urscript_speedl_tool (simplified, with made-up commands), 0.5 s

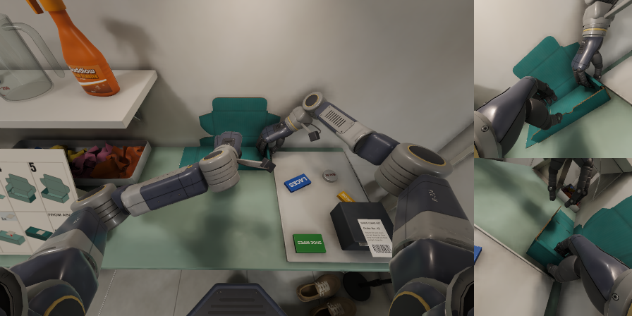R 119 530 486, -10 99 -1, -99 -10 -7, 3, tips 16 42 122, 21 61 124, 4 60 123, -12 59 121, -28 60 109. L -5 448 407, 4 93 37, -6 37 -93, 29, tips 15 -25 125, 21 -68 126, 4 -69 125, -12 -70 122, -27 -71 109. Base. Head 0 49. Camera 561, 0 75 66, 100 0 0

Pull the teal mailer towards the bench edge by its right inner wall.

right: speedl(in_tool([0.075, 0.004, 0.000, 0.00, 0.02, -0.20]), a=5)
right: rq_move(255)
right: set_thumb([0.000, 0.000, 0.000])
right: set_index([0.000, 0.000, 0.000])
right: set_middle([0.000, -0.002, -0.001])
right: set_ring([0.000, 0.000, 0.000])
right: set_little([0.000, 0.000, 0.000])
left: speedl(in_tool([-0.166, 0.009, -0.032, -0.44, -0.04, -0.13]), a=5)
left: rq_move(179)
left: set_thumb([0.000, 0.000, 0.000])
left: set_index([0.000, 0.000, 0.000])
left: set_middle([0.000, 0.000, 0.000])
left: set_ring([0.000, 0.000, 0.000])
left: set_little([0.000, 0.000, 0.000])
set_base([0.000, 0.000, 0.000])
set_head([0.00, 0.00])
